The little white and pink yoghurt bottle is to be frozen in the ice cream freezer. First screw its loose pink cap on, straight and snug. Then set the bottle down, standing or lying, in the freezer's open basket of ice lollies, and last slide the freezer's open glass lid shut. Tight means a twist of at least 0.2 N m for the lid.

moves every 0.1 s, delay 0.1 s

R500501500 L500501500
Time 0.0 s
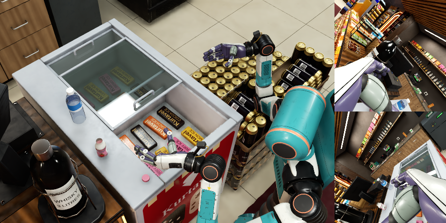C553 R550770522433506426428518566093t515490622i521603619m504605623r487605619l472601598e616843525 L488752411444504583582490556093t515510622i521397619m504395623r487394619l472398598e539820342

R501504500 L501504500e500501504
R501499500e503494500 L501499500e501502513
R501493500e506488500 L501493500e503500519
R501488500e506482500 L501488500e504494520
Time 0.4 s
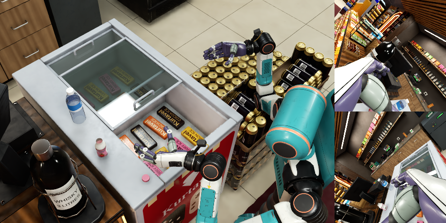C553 R550767522433506426428518566093t515490622i521603619m504605623r487605619l472601598e617840525 L488749411445504583583490556093t515510622i521397619m504395623r487394619l472398598e539820347

R501484499e505479501 L501483500e504489520
R501480499e504475503 L501479500e502484521
R500479500e504474504 L501479500e502483518
R500482500e503477502 L500483500e504484513
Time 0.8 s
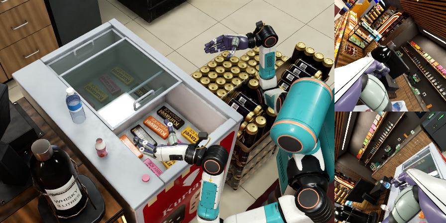C553 R550756522433506426428518566093t515490622i521603619m504605623r487605619l472601598e619829527 L489738411445504583583490556093t515510622i521397619m504395623r487394619l472398598e541813356

R500485500e503480499 L500485499e505485511
R500484500e503479500 L500484500e504483511
R501483500e503479500 L500483500e503482511
R501484500e502479500 L500484500e504483510
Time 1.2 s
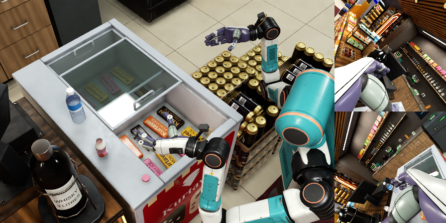C553 R550746522433506426428519566093t515490622i521603619m504605623r487605619l472601598e621819527 L489728411444504583583490556093t515510622i521397619m504395623r487394619l472398598e542806361

R500485500e502480500 L501485500e504483510
R500485500e502480500 L500485500e504483510
R500485500e502480499 L500486500e504483510
R501485500e503480499 L501485500e504483510
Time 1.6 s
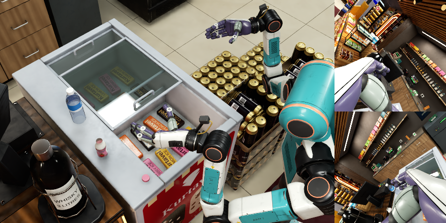C553 R550737522433506426428518567093t515490622i521603619m504605623r487605619l472601598e622810527 L488719412445504583583490555093t515510622i521397619m504395623r487394619l472398598e544798365

R501484500e503479500 L501483499e503482512
R500484500e502479500 L500484500e503482513
R499486499e502480500 L499486500e504483512
R499488499e502482499 L500488499e505485514
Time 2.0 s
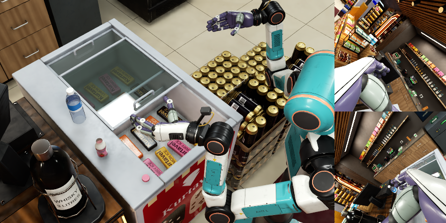C553 R550728522433506426428519566093t515490622i521603619m504605623r487605619l472601598e623800527 L488710412444504583582490556093t515510622i521397619m504395623r487394619l472398598e546789371

R500491500e503485496 L501491499e507488514
R501496500e503490496 L501496500e507492514
R502501500 L500502501e505498513
L500505501e502500508
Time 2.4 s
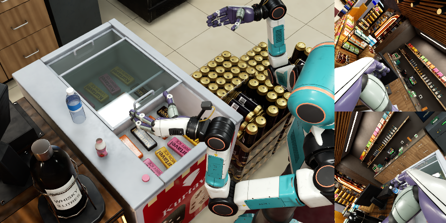C553 R550724522433506426428518566093t515490622i521603619m504605623r487605619l472601598e624796526 L488706411444504583582490556093t515510622i521397619m504395623r487394619l472398598e549786377

hold
R500504500
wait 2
R500505500 Lr500502501
Li501500500m501500500r500521503l500508504
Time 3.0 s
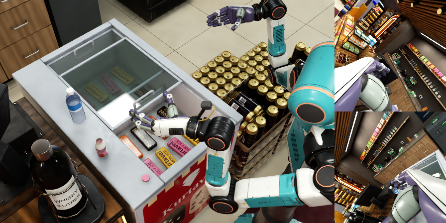C553 R550724522433506426428519566093t515490622i521603619m504605623r487605619l472601598e623796526 L488706412444504583582490556093t515510622i521397619m504395623r487394619l472398598e549786377

L500505499i502500500m502500500r500546496l502530507
Lr503565471l507557493
Li502500500r504552461l510559473
Ll508539470
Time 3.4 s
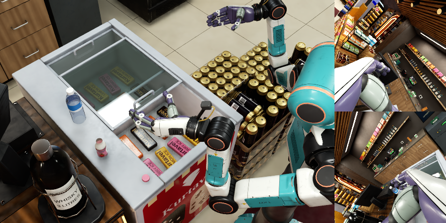C553 R550724522433506426428518566093t515490622i521603619m504605623r487605619l472601598e623796526 L488706411444504583582490556093t515510622i523397619m506395623r488451608l475440603e549786377

Lr502508484l504516476
Ll502504490
R498507499 L500507500499501500500t500498500i500501501m500502500r500502493l501501494
R490514495501500499500 L498518501495503500500t500494500i500505502m500505500r500502494e500505476
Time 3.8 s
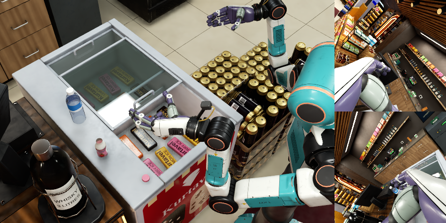C553 R550724522433506426428518567093t515490622i521603619m504605623r487605619l472601598e623796526 L488706412445504583583490556093t515510622i524397619m506395623r491467584l481467573e549786377

R481523490503501498500 L496531502490506500500t500491500i500508502m500509500e501507453
R471532484504501498500 L496544502484509499500t500489500i500510503m500511500e504507439
R464538481505502498500 L496552503480511499500t500489500i500510502m500511500e508503435
R461541480506502497500 L495558505478512499500t500489500m500511500e512503448
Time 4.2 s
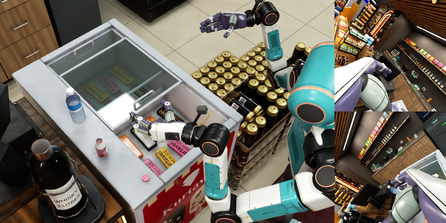C553 R540733517433511427429517568093t515490622i521603619m504605623r487605619l472602598e624800521 L487720413453521586588500548079t515500622i524406622m506405623r491469579l482467571e550789353

R460543480506502497500 L494560506477513499500t500489500i500508501m500511500e513505465
R459544480505502497500 L494561508477513499500t500491500i500508501m500510500e511504475
R459543480505502497500 L494560509477513499500t500493500i500507500m500505500e507501480
R460542479505502496500 L495559508478512499500m500503500e505499483
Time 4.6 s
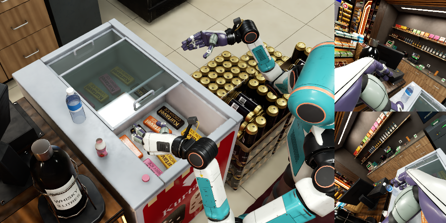C553 R521750509432520430431514571093t515490622i521603619m504605623r487605619l472602598e621805516 L485746417470551581595512528056t515488622i524416623m506418623r491469579l481467571e555790340

R461541478506502496500 L496559507478512499500t500502500i500502500
R461542479506502497500 L496559507477512499500t500501500i500502500
R461543479505502497500 L496560508477512499500t500502500
R460545479505502497500 L495561508478512499500t500495499i500505500m500504499r500500498l501501499
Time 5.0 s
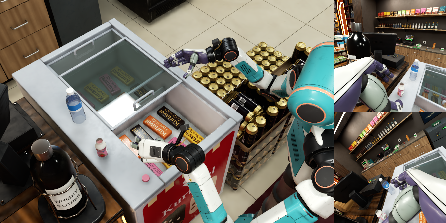C553 R504767499432530433433512574093t515490622i521603619m504605623r487605619l472602598e613808511 L483771420484577562599517505053t515487622i524419623m506419623r491469579l481467571e556789336

R459545480506502497500 L495561507478512499500t500499500i500501500m501500500r500500499l501500500
R459543480506502497500 L496560508478513500500t500499500i500499500
R459542480505502497500 L496560509478512500500i500498500
R458543480505502497500 L496561511478512499500l500500501
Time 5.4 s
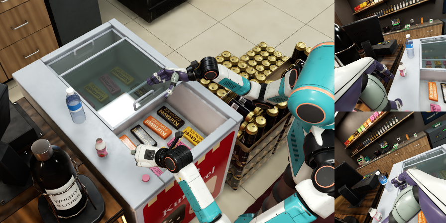C553 R486785490432538438436508576093t515490622i521603619m504605623r487605619l472602598e602812501 L482798423495594535597513480050t515485622i524421623m507420623r491469578l482468570e554789340

R458544479506502497500 L496560511478512499500
R458544479506502496500 L496558508482509500500
R458542479505502496500 L498555505487507500500e498503515
R459540478505503497500 L500547502493504500500e501505509
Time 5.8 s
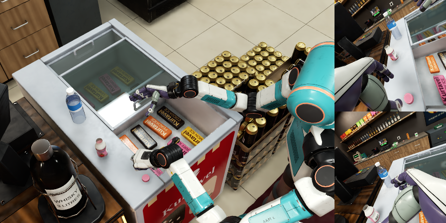C553 R467802481433547443437505578093t515490622i521603619m504605623r487605619l472602598e589812489 L480823426499600506593503462050t515485622i524420623m507420623r491468578l482468570e552789348

R459540477506503497500 L500535500
R460542478505502497500e469488482 L500521501
R464542481503501498500e470483493 L500509501
R473535486e476484497
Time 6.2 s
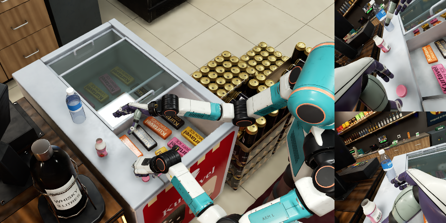C553 R449818471434554448439502579093t515490622i521603619m504605623r487605619l472602598e575808481 L480834426499600502592501460050t515485622i524420623m507420623r491468578l482468570e553791349

R482526489501501500500e483488499
R492515494e491494500
R498507498
R501505500
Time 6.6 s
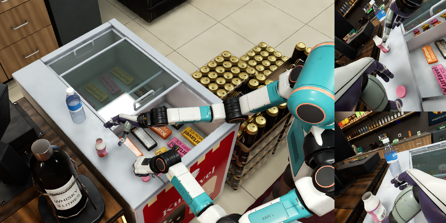C553 R442826467433555449440501580093t515490622i521603619m504605623r487605619l472602598e571804481 L480834426499600502592502460050t515485622i524420623m507420623r491468578l482468570e553791349

hold
R500505500
hold
L500506500
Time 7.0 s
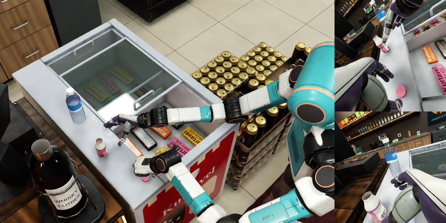C553 R442826467433555449440501580093t515490622i521603619m504605623r487605619l472602598e571804481 L480834426499600502592502460050t515485622i524420623m507420623r491468578l482468570e553791349

L500508500
L501509500
hold
hold
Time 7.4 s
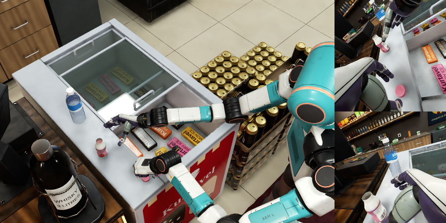C553 R442826467433555449440501580093t515490622i521603619m504605623r487605619l472602598e571804481 L480835426499600502592501460050t515485622i524420623m507420623r491469578l482468570e553791349

R492512495t500501500i500499500m500499500r500499500 L498516502
R483519490499500500500t500504500i500496501m500496500r500496500l500497502 L495527503499500500500
R478523486t500507500i500493502m500492500r500493500l500495503 L496529502
R477523485t500510500i500491503m500490500r500490500l500493504 L499525501
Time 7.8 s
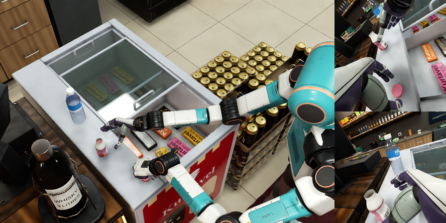C553 R436831463434554449440502580092t515494622i521600620m504601623r488602620l472599600e564800474 L478842427499600501592501460050t515485622i524420623m507420623r491468578l482468570e554793353

R481520485t500511500m500489500r500489500l501492504 L501517500
R486516488t500511500i500494502m500489500r500489500l501491504
R492512493t500505500i500494501m500495500r500496500l500496502
Rt500503500m500495500r500496500l500496501
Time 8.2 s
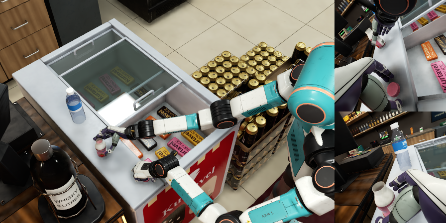C553 R429837458434554449440502580069t515506622i521591622m504589623r488589620l472589604e555792466 L478845427499600501592501460051t516486622i524420623m507420623r491468578l482468570e554794353

Rt500501500i500496501r500497500l500498501 Lt499499500
Rt500502500i500497500 Lm499500500
Rt500503500
R500505500t500503500i500497500m500499500r500496500l500497501 L500506500t500499500i500501500m500502500
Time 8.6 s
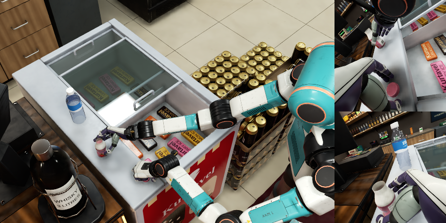C553 R429836459433554449440502580064t515508622i521586623m504587623r488587620l472587605e555792466 L479845427499600501592501460050t514485622i524420623m506420623r491468578l482468570e554794353

R500505499t500499500m500499500r500499500l500499500 L500506499t501496500i500505500m500505500
Rt500502500i500495500m500495500r500497500l500497501
Rt500504500i500494500m500495500r500496500l500497501 Li500505500m500505500
R500505500m500495500l500499500 Li500506500m500505500
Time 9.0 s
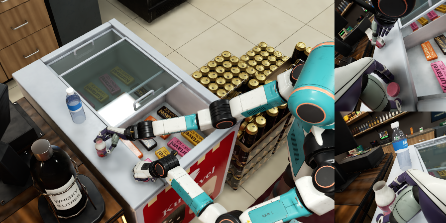C553 R429836458433554449440502580057t515510622i521582623m504583623r488583620l472585606e555792466 L478845427499600501592501460044t515483622i524425623m506425623r491469578l482468570e554794353

R501505501t500504500i500494500m500495500r500496500l500497501 Lt500497500i500506500m500505500
Rt500503500i500494500m500495500r500495500l500496501 L500506500t500497500i500506500m500505500
Rt500503500m500495500r500495500 Lt500496500i500506500m500505500
R499505500t500503500i500495500m500495500r500495500l500495501 Lt500495500i500506500m500505500
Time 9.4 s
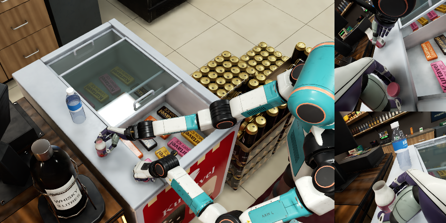C553 R429836458433554449440502580046t515515622i521575623m504577623r488578620l472580607e555792466 L478845427499600501592501460036t515482622i524432623m506430623r491468578l482468570e554794353

Rt500503500i500495500m500495500r500494500l500495501 Lt500494500i500506500m500505500
Rt500503500m500495500r500494500l500495501 Lt500494500i500506499m500505500
Rt500504500i500496500m500495500r500494500l500495501 Lt500494500i500506499m500505500
Rt500499500i500501500m500495500r500494500l500495500 Lt500497500i500501500m500501500
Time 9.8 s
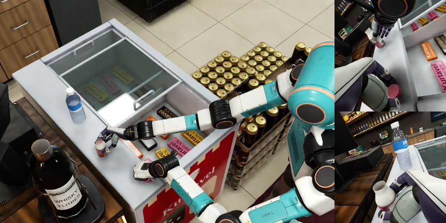C553 R429836458433554449440502580040t515517622i521571623m504571623r488571620l472575608e555792466 L478845427500600501592501460028t515480623i524438623m506435623r491469578l482468570e554794353

Rm500495500r500494500 Lt501488497i499504499m500504498r500501498l501500499
Rt500508498i500496499m500499499l501495500 Lt502479494i498508498m500508496r500501496l502501496
Rt501519496i500491499m500498499l500495500 Lt502474492i498511497m500511495
Rt501524494i500488498m500496498 Lt502476492r500501496l502501496
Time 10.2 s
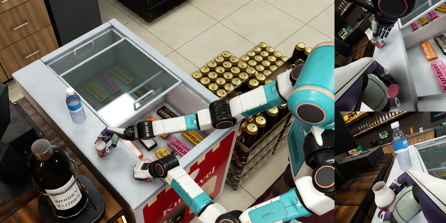C553 R429836458433554449440502580038t515517622i521570623m504570623r488566620l472569608e555792466 L478845427500600501592501460026t515478622i524438623m506435623r492469575l483469567e554794353

Rt501521495r500497499l500498500 Lt502476492i498513496m499513495r500501496l502501496
Rt501521495i499487498m500493498r500495498l500498500 Li498512497r500501496l501501496
Rt501521495 Lr500501496l501501496
Rt501522494r500496499 Lr500501496l501500497
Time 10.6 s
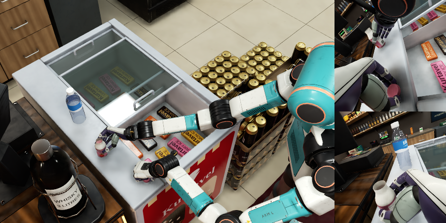C553 R429836458433554449440502580036t515518622i521570623m504569623r487564619l472566608e555792466 L478845427499600501592501460025t515477622i525439623m506436623r492470572l484470562e554794353

R501506500t502523494i499487497r500498500 Lr500501496l501500497
R501508500t502525493i500486497
R501510500 Lm500512495r500501496l500500498
Rr501497499
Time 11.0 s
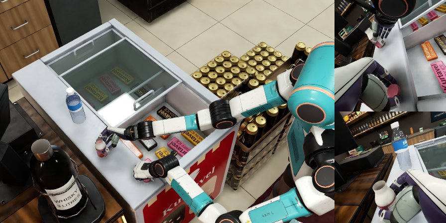C553 R429837458433554449440501580036t516518622i522569623m504569623r487564619l472565608e554791465 L478845427499600501592501460025t515477622i525439623m506436623r492472568l484470559e554794353

Lr500500496l500499499
hold
hold
R502501499500499499500 L500499499500494500500
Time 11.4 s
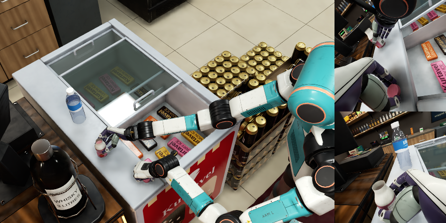C553 R429837458433554449440501580036t516518622i522569623m504569623r488564619l472565608e555791465 L479845427499600501592501460025t515478622i525439623m506436623r492472566l483469557e554794353

R504495497500498499500 L499490500500488500500r500500497l500499500
R510493493500492500500 L500480503500482500500
R518498488500486501500 L501474502500476500500
R522503484499483501500 L501472501500474500500
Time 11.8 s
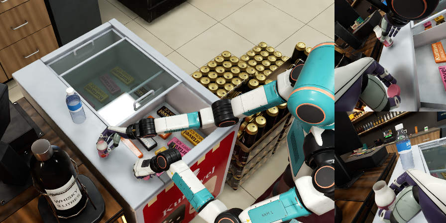C553 R433833455440555442431501573036t516518622i522569623m504569623r488564619l472565608e560797473 L478836427499600501599501486025t515478622i525439623m506436623r492472564l483469557e554794357

R522505482499482500500 L500470501500473500500e492492519
R522505481500482500500 L500470500499473500500e490489521
R522504482500482500500t501525493r500498500 L500470499499473500500e490487524
R522504483500482500500 L500470500499473500500e490486526
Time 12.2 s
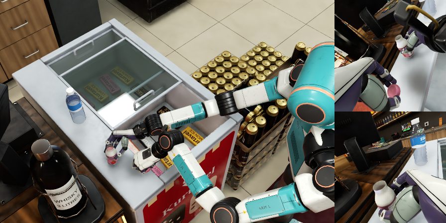C553 R443834446457555428415501552035t515519622i522569623m504569623r488564619l472565608e563795488 L477820427499600501596501527025t515478622i525439623m506436623r492472564l483468557e550790366

R521504484500483500500e491473534 L500472501500473500500e490484528
R519505487499485500500e488470527 L498482500500477500500
R515505491499488500500e490475518 L495492498499482500500e492484518
R513505492500490500500e495487510 L493497497499484500500t504476492i497511497e490482513
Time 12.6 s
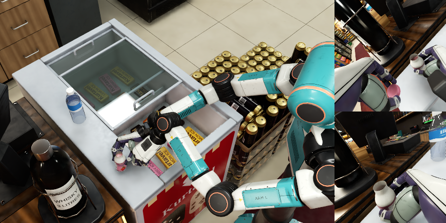C553 R451834439474554420405502532035t515519622i522569623m504569623r488564620l472565608e560785499 L476810427498600500581501559025t515478622i525439623m506436623r492472564l483468557e546783375

R514504489501488500500 L489500497500482500500e488477515
R518503484500485500500 L484502496500478500500e488471520
R521503481500483500500 L485504495500479500500e489471521
R521503482500483500500 L488504496500483500500e493475518
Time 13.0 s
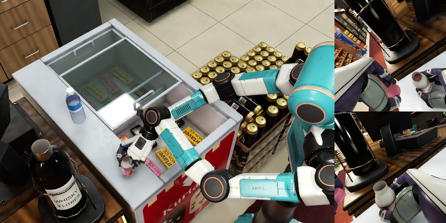C553 R459834432492555417401502511035t514519622i522569623m504569623r488564620l472565608e562788498 L469809425499600500559501581025t516478622i524439623m506436623r492472564l483468557e542772383

R520505483500483500500 L493506497500489500500e497484513
R519507484500484500500 L498509499e499493504
R513510489499489500500t503524493i499486497 L500513499e499498498
R505515495 L501517499e499500497
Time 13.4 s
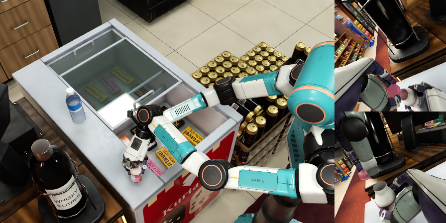C553 R467835426511554417401502489035t514519622i522569623m504569623r488564620l472565608e562791494 L467810424499600499551501586025t516478622i524439623m506436623r492472564l483468557e541767386

R502514499500499500500 L501519500e500501498
R501509500 L501518500t502475492e500501499
L501514500e500501499
hold
